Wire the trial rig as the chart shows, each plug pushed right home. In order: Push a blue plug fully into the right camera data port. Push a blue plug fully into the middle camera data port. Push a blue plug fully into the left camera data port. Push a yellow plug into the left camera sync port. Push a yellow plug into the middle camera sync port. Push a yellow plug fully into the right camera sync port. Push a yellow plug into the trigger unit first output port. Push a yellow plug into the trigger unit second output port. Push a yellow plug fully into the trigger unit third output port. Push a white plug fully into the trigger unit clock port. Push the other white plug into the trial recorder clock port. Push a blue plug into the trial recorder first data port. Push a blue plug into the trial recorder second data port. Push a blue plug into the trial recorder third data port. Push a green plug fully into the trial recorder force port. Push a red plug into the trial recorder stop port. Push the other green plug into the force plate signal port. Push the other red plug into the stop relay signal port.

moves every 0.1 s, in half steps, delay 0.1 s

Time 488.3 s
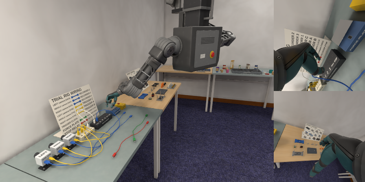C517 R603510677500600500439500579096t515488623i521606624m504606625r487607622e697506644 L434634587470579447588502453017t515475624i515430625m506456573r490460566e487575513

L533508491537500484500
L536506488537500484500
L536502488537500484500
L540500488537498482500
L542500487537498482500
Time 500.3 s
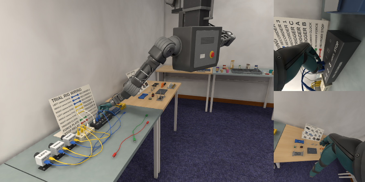C517 R602510677500600500439500579096t515488623i521606624m504606625r487607622e697506644 L414649571462560429590504456001t513463622i515438625m506455563r490457556e487574521

hold
hold
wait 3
L508516492t510466482
L510516490
hold
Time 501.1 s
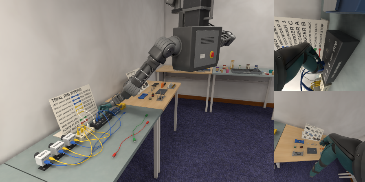C517 R602510677500600500439500579096t515488623i521606624m504606625r487607622e697506644 L414650571462560429590504456001t514463623i515438625m507455562r490457556e487574522

L510518490
hold
hold
Lt505464480
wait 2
L503508497t503481492i504523491
L500500500500500500500t501500500i500501500
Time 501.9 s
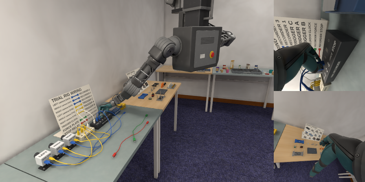C517 R602510677500600500439500579096t515488623i521606624m504606625r487607622e697506644 L415650570462560429590504456001t514462622i515438625m507455562r490457556e487575521

L500500500t501502500i500498500
L502500502t501504500i500496500
L506492512t501509500i500493499m500500502r500501502
L514482528t501511501i500493499m500503504r500501505
L524470547t500508501i500497500m500500507r500501505
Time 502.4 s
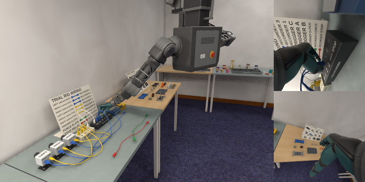C517 R603510677500600500439500579096t515488623i521606624m504606625r487607622e697506644 L415649571462560429590504456009t515468623i515433625m507455563r490457556e487574522

L531460560m500500506r500501506
L541450571m500500506r500501505
L549448575500500498500i500501500m500500502r500501504
L552456567509500496500m500500502
L551466555518498492500m500500502
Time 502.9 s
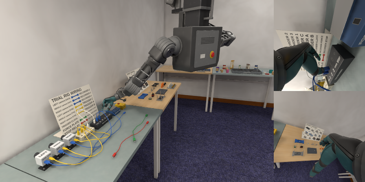C517 R603510677500600500439500579096t515488623i521606624m504606625r487607622e697506644 L424639586462560430589504455018t515476624i515430625m507456571r490459565e488574528

L540482530527498488500
L527494514532498487500m500500502
L518502502534500485500e495502452
L516504500536500486500e496502448
L518504500536500486500e498504446
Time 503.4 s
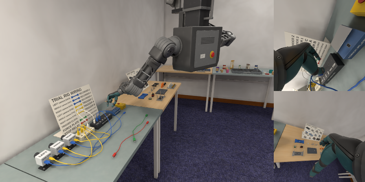C517 R603510677500600500439500579096t515488623i521606624m504606625r487607622e697506644 L434635595470578445590505457018t515476624i515430625m507456574r490460566e489576523

L520506501536498486500
L522502501537498484500
L522500501537500484500
L525500499536500486500
L525502499536498486500
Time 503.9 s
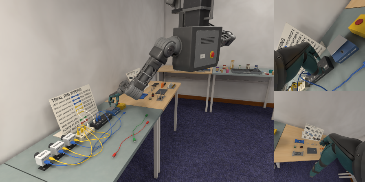C517 R603510677500600500439500579096t515488623i521606624m504606625r487607622e697506644 L439637596482595473591506459018t515476624i515430625m507456574r490460566e490577510

L524502501536498486500
L524500501536500486500
L525500499536500486500
L527502500536500486500e511494451
L524504501536500486500
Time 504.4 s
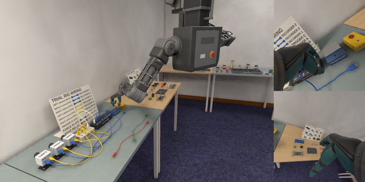C517 R603510677500600500439500579096t515488623i521606624m504606625r487607622e697506644 L447637597495600504592506462018t515476624i515430625m507456574r490460566e493577497

L524504501536500486500
L525508499537498484500
L525512499537498484500
L520518501536500486500
L520522501534500485500
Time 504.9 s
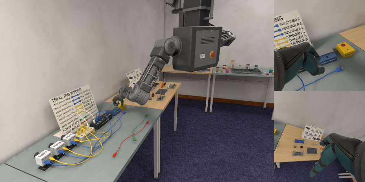C517 R603510677500600500439500579096t515488623i521606624m504606625r487607622e697506644 L454638599508593535593505465018t515476624i515430625m507456574r490460566e498577487

L520528502534500485500
L519534506534498485500
L511546513525498489500
L504554519515498495500
L497548522506500499500
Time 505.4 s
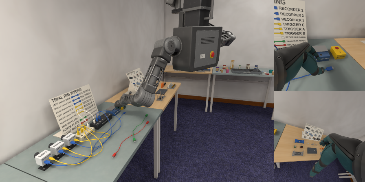C517 R603511676500600500439500579096t515488623i521606624m504606625r487607622e697506644 L459646601519578559594503466018t515476624i515430625m507456574r490460566e505580484

L498536516
L496518507
hold
hold
hold
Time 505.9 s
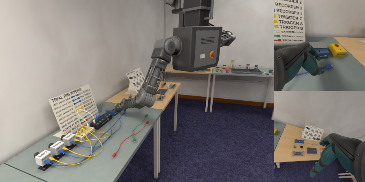C517 R603510677500600500439500579096t515488623i521606624m504606625r487607622e697506644 L458653605519577561594504466018t515476624i515430625m507456574r490460566e507583490

L504506511
L509512523
L512518536
L512522538500502500500
L509530531
L507532522
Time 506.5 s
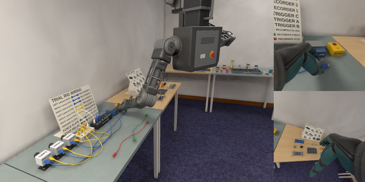C517 R603510677500600500439500579096t515488623i521606624m504606625r487607622e697506644 L460656611519577561594504466018t515476624i515430625m507456574r490460566e508585497

L506530512
L505524505
L500514502
hold
Lt498499501
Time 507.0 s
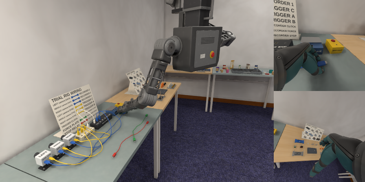C517 R602510677500600500439500579096t515488623i521606624m504606625r487607622e697506644 L461662614520576561594504465018t517476624i515430625m507456574r490460566e510587502

Lt497499501
hold
Lt496499500
hold
Lt497494500i500505500
Lt498494500
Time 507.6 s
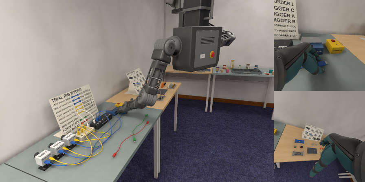C517 R602511677500600500439500579096t515488623i521606624m504606625r487607622e697506644 L461662614520576561594504465018t517476625i515430625m507456574r490460566e509587502

Lt498494500i500505500
Lt497493499i500505500
Lt497493499i500505500
Lt497493499i500505500
Lt497494500i500506500
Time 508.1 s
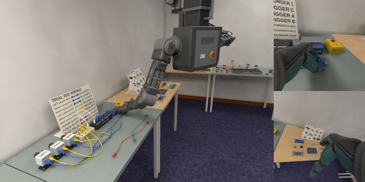C517 R603510677500600500439500579096t515488623i521606624m504606625r487607622e697506644 L461662614520576561594504465007t518469625i515438626m507456574r490460566e510587503

Lt497498499i500502499
Lt498492497i501508497m500500499r500500499
Lt499485494i503515494m500500497r500500497
Lt499481493i503518493
L500504498m500500497r500500497
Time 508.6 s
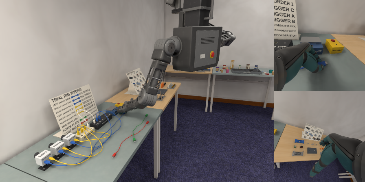C517 R603510677500600500439500579096t515488623i521606624m504606625r487607622e697506644 L461662614520576561594504465004t518467624i516440625m507456572r490459564e510587503

Lm500500497r500500497
Lm500500497
Lm500500497r500499497
hold
Lm500500497r500499497
L501500496
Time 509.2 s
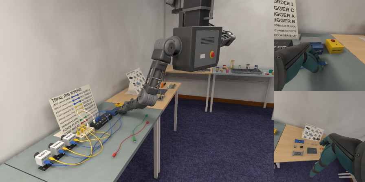C517 R603510677500600500439500579096t515488623i521606624m504606625r487607622e697506644 L461662614520576561594504465004t518467624i516441625m507456567r490459559e510587503

L503486497m500500497r500499498
L505468495t499485495i502515495m500500497
L503444495496500501500t500491497i502509497r500499499e487488466
L498428491489500504500t500493498i501508498m500499498
L487420487477502509500t500492498
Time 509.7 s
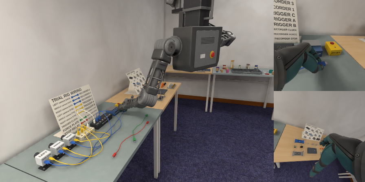C517 R603510677500600500439500579096t515488623i521606624m504606625r487607622e697506644 L462655613519578560594504465004t516467624i516440625m507456563r490457556e510586499

L479422485469502511500t501490497i502511496
L475428484464502512500t501488496i502513495
L471434483464502512500t501486496i502514495
L470444481464502514500t501483495i502515495
L468452478464502514500t502482494i503517494
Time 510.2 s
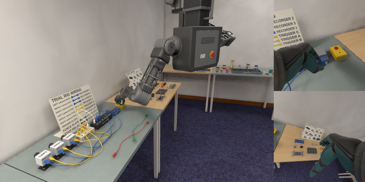C517 R603510677500600500439500579096t515488623i521606624m504606625r487607622e697506644 L456637608510593536593504463005t517467624i516441625m507455562r490457556e500580494

L466466478464502512500t501485495i502515495
L463480475464502512500t501492498i502510497
L459492472464502514500t500493498i501508497e466482521
L459498472464502514500
L457498472464502514500
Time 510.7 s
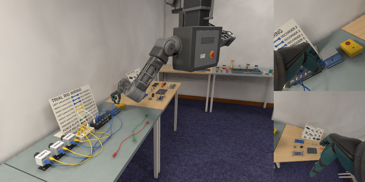C517 R603510677500600500439500579096t515488623i521606624m504606625r487607622e697506644 L446631600498600505592504461005t517467624i516440625m507455562r490457556e491576498

L457500472464502512500i501508498
L458502470464502512500
L458502470464502514500
L459502472464502514500
L459502472464502514500
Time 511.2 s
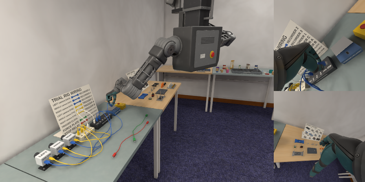C517 R603510677500600500439500579096t515488623i521606624m504606625r487607622e697506644 L434631591486596475591502458005t517467624i515440625m507455562r490457556e486573504

L459506472464500514500
L461508473464500514500
L463512473464502512500
L465516474464502512500
L465522474466502515500
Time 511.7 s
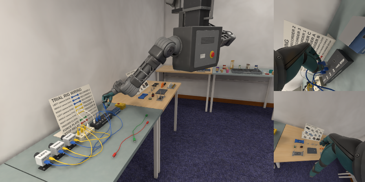C517 R603510677500600500439500579096t515488623i521606624m504606625r487607622e697506644 L424633583475581447590500457005t517467624i515440625m507455562r490457556e483571512

L468528478468502513500
L477540483475502509500
L486550489484500507500
L495550495t501491497i501510497
L500538500i501509497
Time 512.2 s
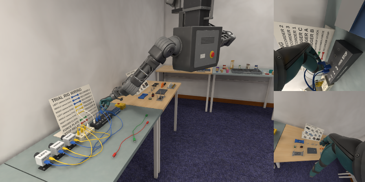C517 R603510677500600500439500579096t515488623i521606624m504606625r487607622e697506644 L417641578468565431590499457005t517467624i515440625m507455562r490457556e484572521

L500518500500502500500t502490497i502511496
L500506498t501493498i501508497
Li501508498
hold
hold
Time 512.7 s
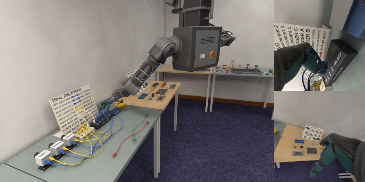C517 R603510677500600500439500579096t515488623i521606624m504606625r487607622e697506644 L417645578467565431590499456005t518467624i515440625m507455562r490457556e486573524

hold
L500504502498504500500
L500508502496508501500
L502510502496508501500
L502510500
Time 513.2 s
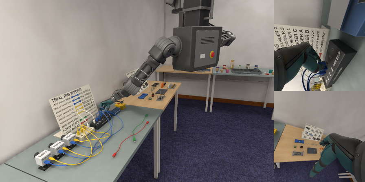C517 R603510677500600500439500579096t515488623i521606624m504606625r487607622e697506644 L417646578465563431588498453005t518467624i515440626m507455562r490457556e486573524

L500510500
L500508500
L500506500
Lt500492498i501509497
Lt501490497i502511496
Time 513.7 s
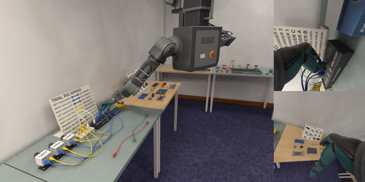C517 R603510677500600500439500579096t515488623i521606624m504606625r487607622e697506644 L417647579464563431588498452005t517467624i515440626m507455562r490457556e487574524

Lt501488497i502513496
Lt501486496i502514495
Lt502484495i503516494
Lt502483494i503518493
hold
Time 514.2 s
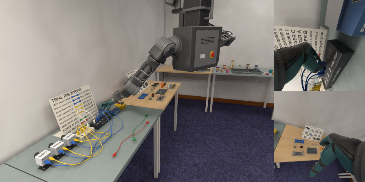C517 R603510677500600500439500579096t515488623i521606624m504606625r487607622e697506644 L417647579464563431588498452004t517467624i516440625m507455562r490457556e487574524

hold
L503504497503496503500t503473489i505527487m500500501
L503506495506494508500t505462480i508537478
L505508495t505461479i508538477
L505512495502498502500i508538477
L505514495
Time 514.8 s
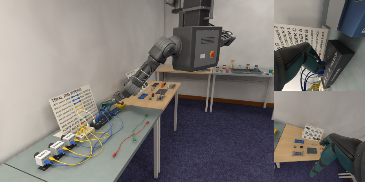C517 R603510677500600500439500579096t515488623i521606624m504606625r487607622e697506644 L417648578463563432589503454003t517465624i516440625m507455563r490457556e487574524

L506516493
L508516492
L506516491
L506518491
L506520491t507464481i509540476
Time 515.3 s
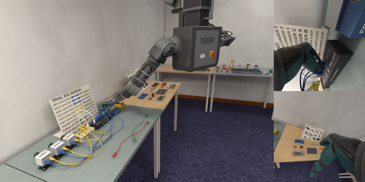C517 R602510677500600500439500579096t515488623i521606624m504606625r487607622e697506644 L418649578463563432589503455002t516464623i515439625m507455563r490457556e488575525

L506520491
L506516491
L506514493
hold
hold
hold
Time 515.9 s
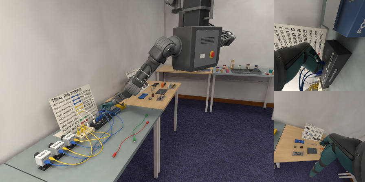C517 R602510677500600500439500579096t515488623i521606624m504606625r487607622e697506644 L418650578463563432589503455002t516464623i515439625m507455563r490457556e488575525

hold
L503508497t504481493i504523491
L500502500500500500500t501500500i500501500
L500502500t500502500i500498500
L502500500t500503500i500496500
L508492512t500508500i500492500m500500502r500501502
L516482528t499509500i500492499m499499504r500501505
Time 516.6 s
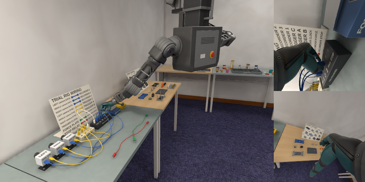C517 R603510677500600500439500579096t515488623i521606624m504606625r487607622e697506644 L418650578463563432589503455007t516468624i515436625m507455563r490457556e488575526

L524464549t499506501i500496500m499500505r500501505e497492522
L534450559m499500506r500501506
L547432566i500502500m500501504r500501505
L564426562499502496500r500501504
L565442531498514483500m500500502
